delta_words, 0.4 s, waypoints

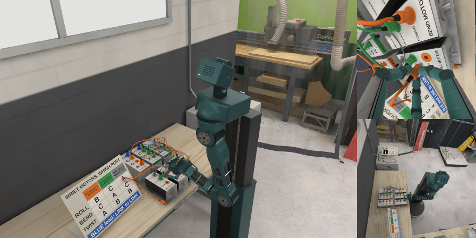R -88 1102 1307, -49 80 34, -15 31 -94, 17, tips 0 -19 151, 11 6 150, -16 9 151. Base. Camera 1252, -1 48 88, 100 2 0

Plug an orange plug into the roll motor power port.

R left 2 down 6 tipaway 0 close 15t499511495i499500500m511487492 B500500500
